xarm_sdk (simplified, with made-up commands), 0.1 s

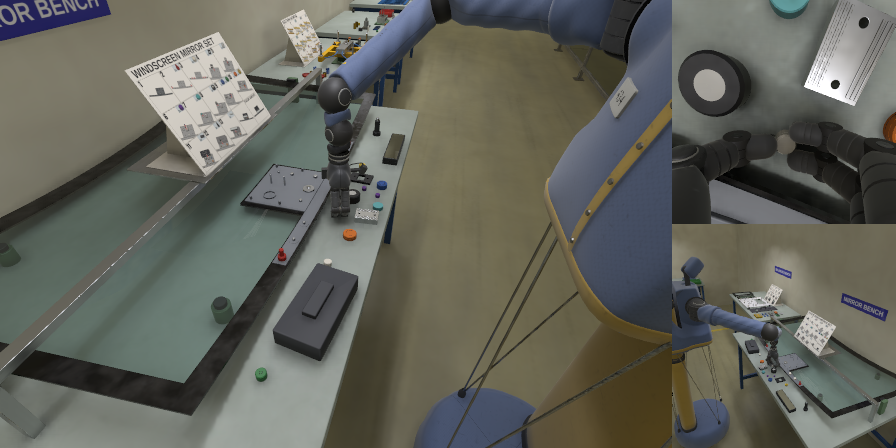R 637 -362 7, 0 1 -100, -32 95 1, 10, tips 0 -18 158, 15 14 160, -15 14 160. Base. Camera 444 540 701, 17 -76 -63, -98 -22 0
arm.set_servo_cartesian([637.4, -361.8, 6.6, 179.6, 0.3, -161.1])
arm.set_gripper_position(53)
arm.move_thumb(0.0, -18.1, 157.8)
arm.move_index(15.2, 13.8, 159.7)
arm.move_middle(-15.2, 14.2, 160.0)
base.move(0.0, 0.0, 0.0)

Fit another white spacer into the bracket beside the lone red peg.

arm.set_servo_cartesian([637.9, -360.3, 10.8, 179.6, 0.3, -161.1])
arm.set_gripper_position(0)
arm.move_thumb(0.0, -13.8, 155.9)
arm.move_index(15.2, 9.8, 157.7)
arm.move_middle(-15.2, 10.3, 158.0)
